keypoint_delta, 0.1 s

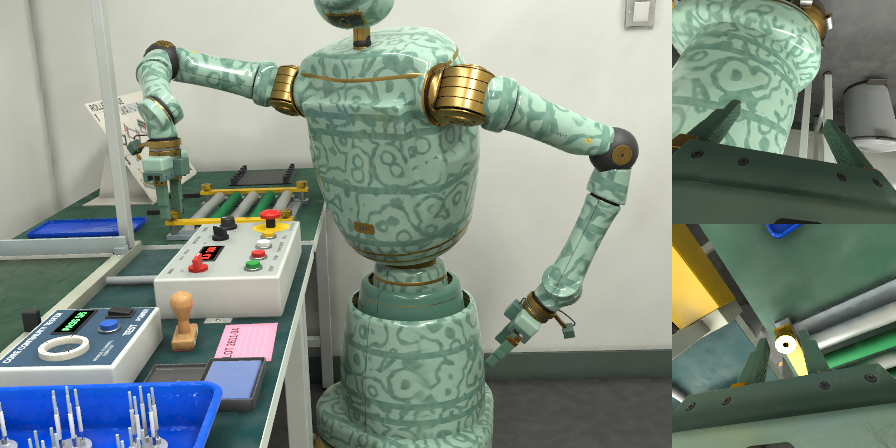R -361 342 1472, 0 100 0, 28 0 96, 40. L 325 680 1460, -59 77 24, -36 1 -93, 110. Base. Camera 1165, -1 25 97, 100 4 0

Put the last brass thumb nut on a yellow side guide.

R500501499516501492484501506 L500500500 B500500500
